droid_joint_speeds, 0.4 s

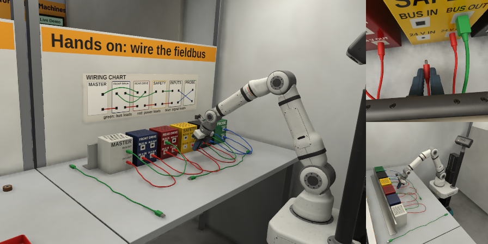R joints 2 23 104 -7 25 11, 675 -37 54, 46 -7 -88, -14 -99 1, 11. Torso joints 382. Base. Camera -142 1169 510, 59 -78 -21, -79 -61 6

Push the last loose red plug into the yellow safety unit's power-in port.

[0.03, 0.18, -0.27, 0.17, 0.08, -0.26, 1.00, 0.000, 0.000, 0.000, 0.000]
